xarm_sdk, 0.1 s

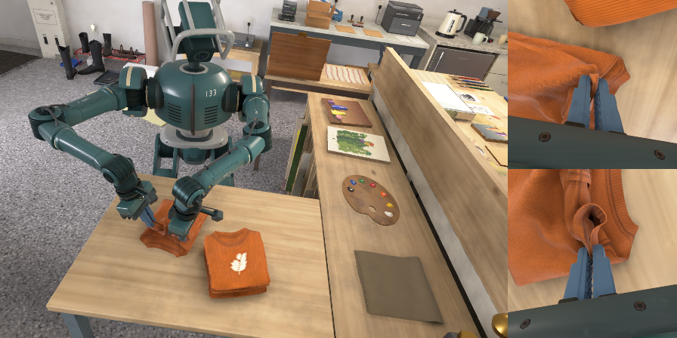R 495 -112 55, 0 32 -95, 91 -40 -13, 4. L 548 -12 54, -17 -8 -98, 91 -40 -13, 7. Base. Camera 1180 35 802, -78 16 -61, 11 99 12
right.set_servo_cartesian([495.5, -111.7, 54.9, -172.1, -16.8, 64.2])
right.set_gripper_position(32)
left.set_servo_cartesian([548.3, -11.6, 54.1, -172.7, 7.9, 67.1])
left.set_gripper_position(53)
base.move(0.0, 0.0, 0.0)

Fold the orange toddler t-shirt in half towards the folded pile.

right.set_servo_cartesian([498.3, -112.7, 40.9, -171.6, -16.9, 64.0])
right.set_gripper_position(22)
left.set_servo_cartesian([552.1, -13.0, 40.1, -172.7, 7.9, 67.2])
left.set_gripper_position(60)
